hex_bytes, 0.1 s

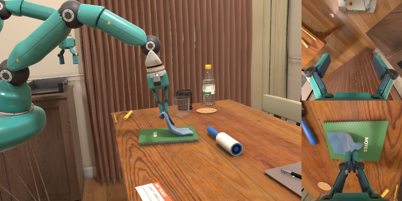R 32 237 953, 14 99 0, -99 14 0, 3. L -436 75 1418, 0 100 0, -83 0 56, 96. Camera 1094, -1 21 98, 100 7 0

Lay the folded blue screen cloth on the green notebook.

7FE86F8937C580C7FEF32800800800800800800000
